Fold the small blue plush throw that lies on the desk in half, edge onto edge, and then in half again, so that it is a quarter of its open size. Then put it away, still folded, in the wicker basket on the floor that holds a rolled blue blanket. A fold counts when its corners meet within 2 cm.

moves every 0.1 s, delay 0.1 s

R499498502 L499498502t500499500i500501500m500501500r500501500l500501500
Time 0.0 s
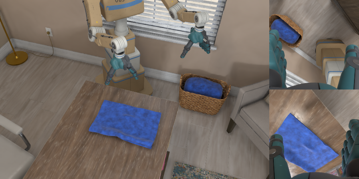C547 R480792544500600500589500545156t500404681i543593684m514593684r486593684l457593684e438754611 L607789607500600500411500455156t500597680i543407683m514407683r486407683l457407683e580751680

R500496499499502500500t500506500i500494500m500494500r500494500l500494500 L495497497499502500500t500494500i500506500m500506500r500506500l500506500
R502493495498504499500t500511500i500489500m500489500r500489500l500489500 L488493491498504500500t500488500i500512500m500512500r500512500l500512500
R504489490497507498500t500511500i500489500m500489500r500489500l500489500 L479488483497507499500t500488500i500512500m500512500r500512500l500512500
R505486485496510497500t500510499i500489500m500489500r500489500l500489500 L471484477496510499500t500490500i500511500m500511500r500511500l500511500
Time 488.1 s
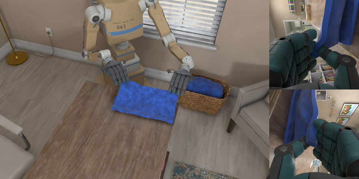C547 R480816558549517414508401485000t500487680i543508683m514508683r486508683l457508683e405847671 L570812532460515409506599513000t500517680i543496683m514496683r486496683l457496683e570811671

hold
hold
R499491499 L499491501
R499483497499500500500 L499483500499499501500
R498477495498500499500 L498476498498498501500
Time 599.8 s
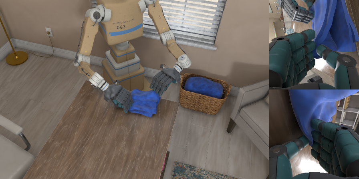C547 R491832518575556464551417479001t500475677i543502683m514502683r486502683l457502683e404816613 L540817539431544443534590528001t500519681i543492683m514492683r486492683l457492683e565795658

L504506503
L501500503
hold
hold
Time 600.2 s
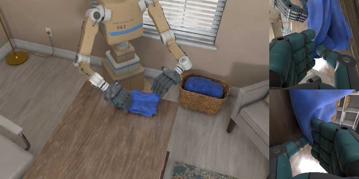C547 R490832518575556465551417479001t500475677i543502683m514502683r486502683l457502683e404816613 L542820538431545443535589529001t500519681i543492683m514492683r486492683l457492683e565794657

hold
hold
L499497504
hold
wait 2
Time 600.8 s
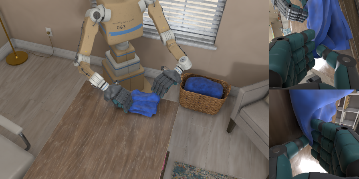C547 R490832518575555465551417479001t500475677i543502683m514502683r486502683l457502683e404816613 L542820539432545443535589529001t500519681i543492683m514492683r486492683l457492683e565794657

L501503505
L503507507501499499500
L503508508501498499500
L502505507
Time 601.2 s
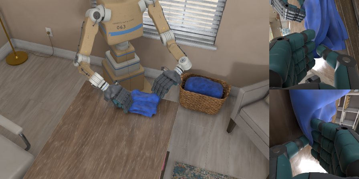C547 R490832518575556465551417479001t500475677i543502683m514502683r486502683l457502683e404816613 L543823540433546442535589530001t500519681i543492683m514492683r486492683l457492683e565797659

L502505506500499500500
L502505506500498500500
L502505506500498500500
L501506507500498500500
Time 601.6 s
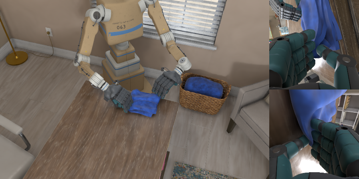C547 R490832518575556465551417479001t500475677i543502683m514502683r486502683l457502683e404816613 L544826541434547441535588531001t500519681i543492683m514492683r486492683l457492683e565801661

L501505507500498500500
L501505507500498500500
L500501505
hold
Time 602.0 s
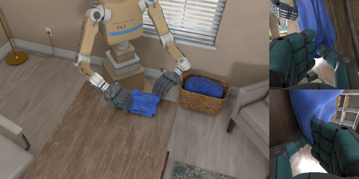C547 R490832518575556465551417479001t500475677i543502683m514502683r486502683l457502683e404816613 L545829543436547439534588532001t500519681i543492683m514492683r486492683l457493683e565805664

hold
hold
L499497502t500476489i500508496m500508496r500508496l500508496
L499496502t500487494i500500498m500500498r500500498l500499498
L499494501t500500499i500490500m500490500r500490500l500490500
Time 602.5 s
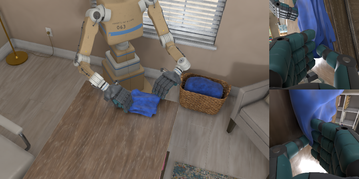C547 R490832518575555464551417479001t500475677i543502683m514502683r486502683l457502683e404816613 L544828543436547439534588532001t500519681i543492683m514491683r486492683l457492683e564805664

L498494501t500505499i500488500m500488500r500488500l500488500
L498495501t500507500m500488500r500488500
Lm500493500r500493500
L500497502t500503500m500498500r500498500
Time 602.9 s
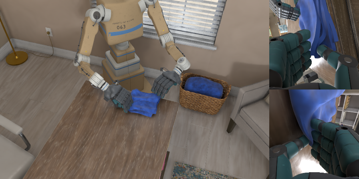C547 R490832518575555464551417479001t500475677i543502683m514502683r486502683l457502683e404816613 L544827542436547439534588532017t500523680i543480683m514480683r486480683l457480683e564804663

Lt500501500
hold
hold
L502498508
L504498513
